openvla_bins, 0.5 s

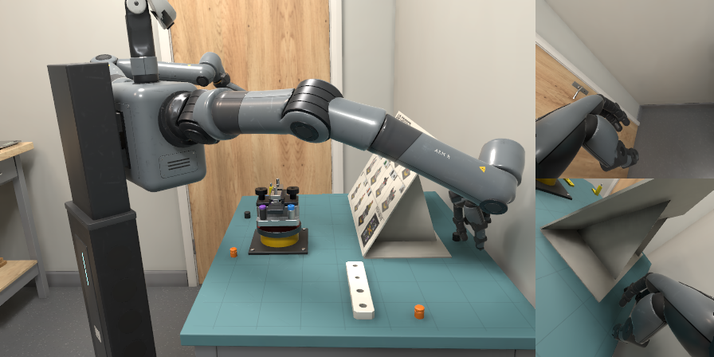R 439 127 953, 24 93 29, -6 -28 96, 18, tips 17 23 124, 26 70 125, 6 44 75, -13 40 67. L -97 -228 1651, 6 96 29, -80 22 -56, 41, tips 17 -18 124, 26 -76 125, 6 -76 125, -13 -40 66. Base. Camera 467, -6 -96 -28

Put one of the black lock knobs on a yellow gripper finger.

134 114 191 129 127 129 48 128 128 128 128 128 128 128 128 128 128 128 128 128 128 128 128 128 128 109 128 128 128 128 128 128 128 128 128 128 128 128 128 128 128
